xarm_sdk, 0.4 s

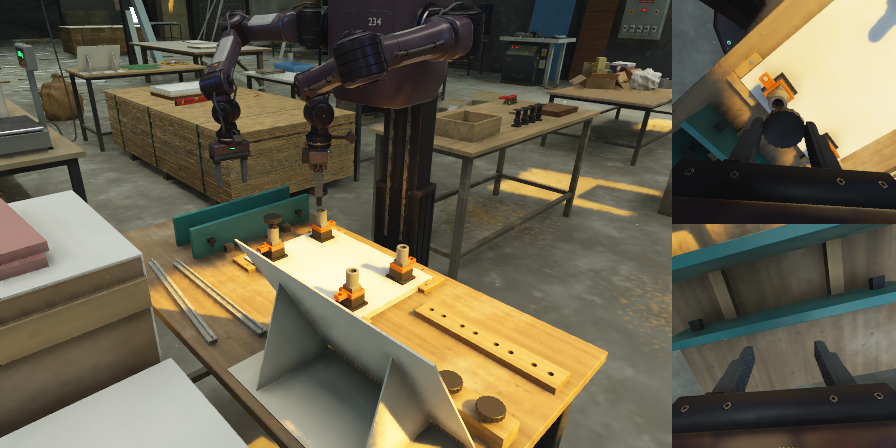R 303 -361 150, 0 0 -100, 96 -27 0, 68. L 225 -76 173, 0 0 -100, 76 65 0, 47. Base. Camera 1128 744 625, -70 -58 -42, -65 76 1
right.set_servo_cartesian([302.7, -361.2, 149.5, 179.9, -0.1, 74.6])
right.set_gripper_position(525)
left.set_servo_cartesian([225.5, -75.9, 172.7, 179.7, 0.0, 130.3])
left.set_gripper_position(360)
base.move(0.0, 0.0, 0.0)

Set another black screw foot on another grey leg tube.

right.set_servo_cartesian([303.1, -359.9, 150.0, 179.8, -0.1, 74.6])
left.set_servo_cartesian([220.1, -83.5, 173.3, 180.0, 0.1, 129.8])
left.set_gripper_position(283)
base.move(-0.1, 0.1, 0.0)
